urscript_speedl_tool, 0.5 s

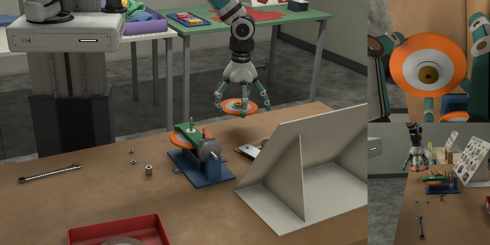R 178 572 1275, 0 100 0, -49 0 -87, 117, tips 0 -68 147, 90 -30 145, 38 53 146, -39 53 147, -94 -30 144. Camera 664, 0 45 89, 100 -1 0

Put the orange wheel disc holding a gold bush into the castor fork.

speedl(in_tool([-0.009, 0.041, -0.142, -0.01, 0.00, 0.10]), a=5)
rq_move(90)
set_thumb([0.000, 0.000, 0.000])
set_index([0.000, 0.000, 0.000])
set_middle([0.000, 0.000, 0.000])
set_ring([0.000, 0.000, 0.000])
set_little([0.000, 0.000, 0.000])
